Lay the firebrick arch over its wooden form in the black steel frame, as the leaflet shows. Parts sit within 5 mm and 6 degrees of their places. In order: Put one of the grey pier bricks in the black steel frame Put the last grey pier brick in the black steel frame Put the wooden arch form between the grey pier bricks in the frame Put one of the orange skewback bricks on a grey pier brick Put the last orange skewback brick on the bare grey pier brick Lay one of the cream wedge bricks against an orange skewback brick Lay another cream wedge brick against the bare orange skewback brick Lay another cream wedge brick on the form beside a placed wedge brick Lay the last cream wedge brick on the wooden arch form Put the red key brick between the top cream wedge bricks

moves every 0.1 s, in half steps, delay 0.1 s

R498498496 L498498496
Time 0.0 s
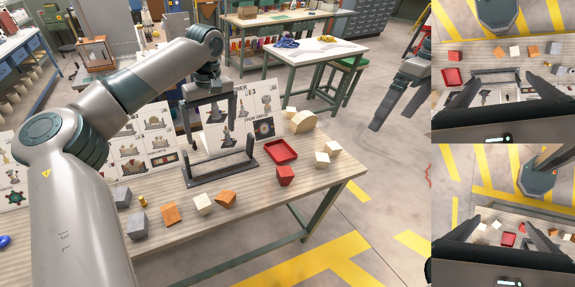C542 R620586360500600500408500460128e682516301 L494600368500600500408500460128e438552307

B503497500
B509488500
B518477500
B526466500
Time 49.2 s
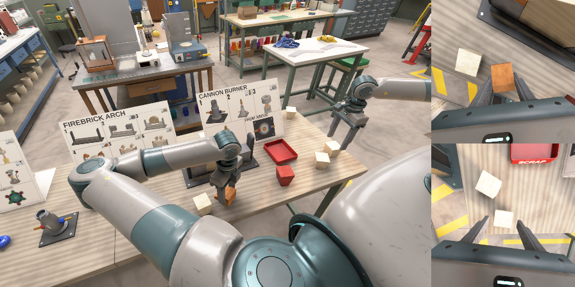C542 R632655413500600500483500599080e708580376 L506662353501600500557499582056e427594320

L506382510500462500500
L510394524500464500500
L516406540500464500500
L522416562500464500500
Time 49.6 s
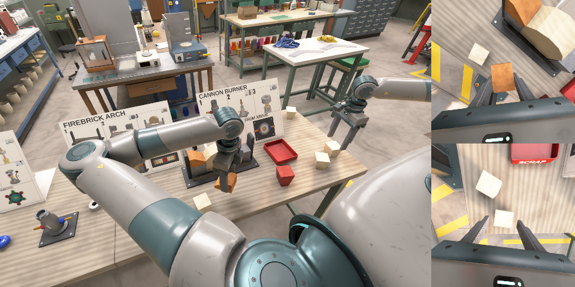C542 R632655413500600500483500599080e709580376 L507644356501600501538499592056e428582323

L527428580500462500500e544450554
L531444596500460500500e552458560
L535456608500458500500e560464564
L537470618502456500500
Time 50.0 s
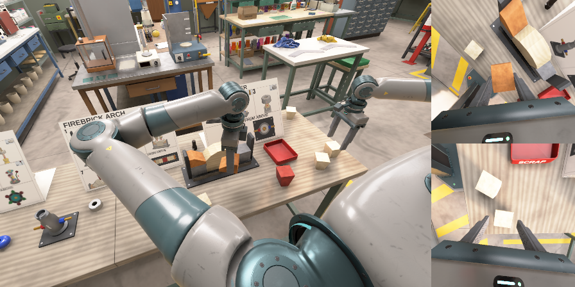C542 R632655413500600500483500599080e708580376 L511633369500600500518500598056e434574331

L541482626502454500500
R498496498 L543494630502452500500
L543504626502452500500
L541520612502456502500
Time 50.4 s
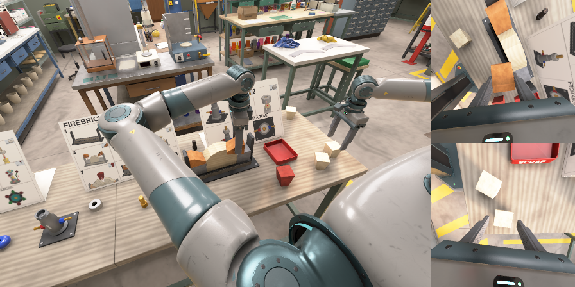C542 R632655413500600500483500599080e708581376 L518631389500600499493501600056e445571342

L537534594504462502500
L528544564504468500500
L520548538504476500500
L510536516502484500500
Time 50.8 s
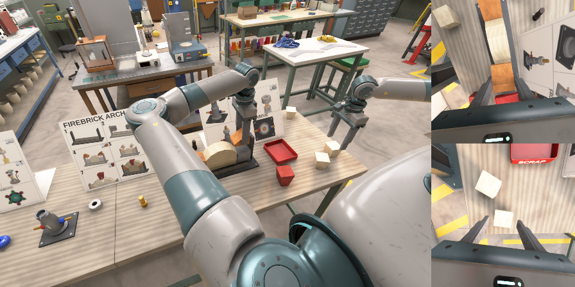C542 R632655413500600500483500599080e708581376 L524637404500600500470500596056e457574351

hold
hold
L500500498
hold
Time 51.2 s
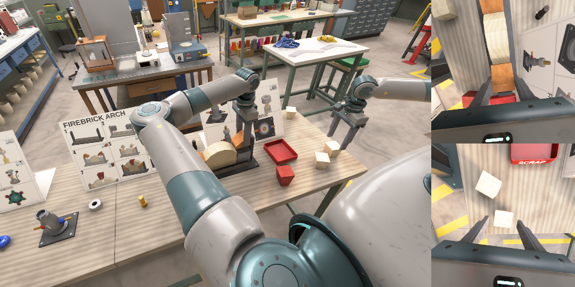C542 R632654413500600500483500599080e708581376 L525640405500600500467500594056e458576352

hold
R500512498500502500500 L504508498
R500528498 L508518500
R500546498e496506506 L512526502
R500554498 L510528502
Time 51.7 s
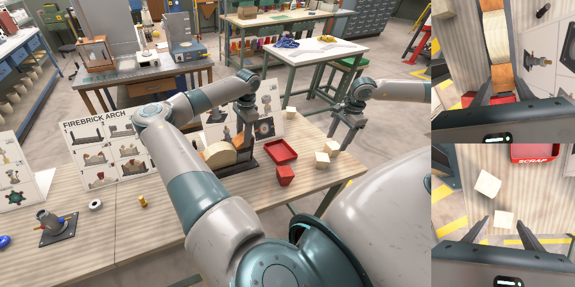C542 R632657413500600500484500599080e708581376 L525642405500600500467500594056e459577352

R500552498 L506528502
R498544496502500500500 L502526498
R498528496 L502522496
L502518496
